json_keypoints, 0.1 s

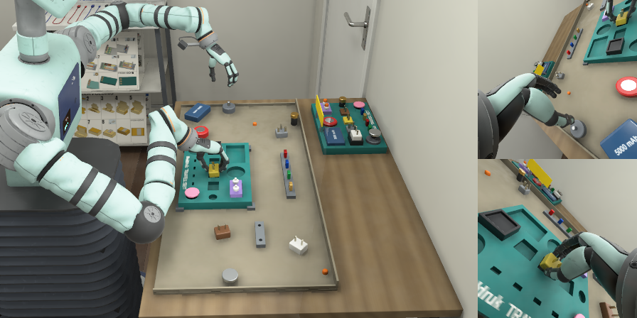R 459 16 852, 11 8 -99, 99 1 12, 23, tips 13 21 104, 18 56 105, 4 56 105. L 481 345 948, 0 0 -100, -85 53 0, 49, tips 13 -8 105, 18 -70 106, 4 -70 106. Base. Camera 513 -1069 1670, 1 81 -59, 100 -2 -1
{"right": {"points": [445.0, 6.9, 971.1, 437.7, 16.2, 849.9, 480.0, 16.6, 854.8], "thumb": [12.8, 20.9, 104.2], "index": [17.8, 56.0, 105.1], "middle": [4.0, 56.1, 105.4]}, "left": {"points": [480.9, 344.5, 1068.4, 451.7, 362.8, 948.4, 510.6, 326.4, 948.5], "thumb": [12.8, -8.4, 104.8], "index": [18.1, -69.9, 105.6], "middle": [3.7, -70.4, 105.7]}, "base": [0.0, 0.0, 0.000]}

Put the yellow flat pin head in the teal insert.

{"right": {"points": [444.0, 5.8, 970.8, 442.7, 14.1, 850.3, 470.6, 14.4, 853.2], "thumb": [14.6, 41.2, 97.8], "index": [17.2, 43.1, 101.1], "middle": [4.1, 48.0, 102.4]}, "left": {"points": [480.9, 344.3, 1068.5, 451.6, 362.7, 948.5, 510.5, 326.2, 948.5], "thumb": [13.0, -8.1, 104.8], "index": [18.1, -69.1, 105.6], "middle": [3.7, -70.5, 105.8]}, "base": [-0.1, 0.2, 0.000]}
